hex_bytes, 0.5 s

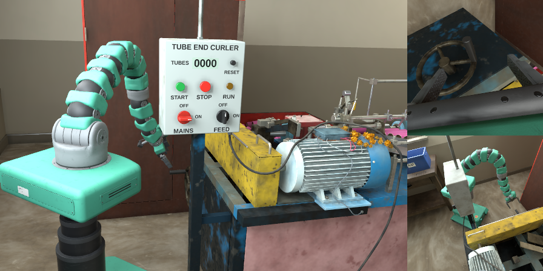R -153 654 1736, 38 80 46, -23 -40 89, 110. Camera 1229, 1 29 96, 100 -4 0

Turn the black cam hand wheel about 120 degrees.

82A7DB844800800800000
